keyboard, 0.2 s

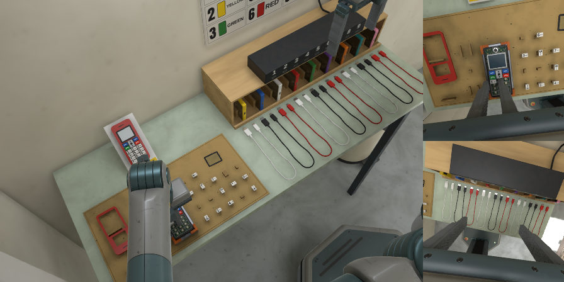R 304 629 679, 0 100 0, 80 0 60, 128. L -163 864 293, 0 100 0, 85 0 53, 22. Base. Camera 904, -6 85 53, 100 7 0

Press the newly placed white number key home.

L> d1 r5 w1 z6
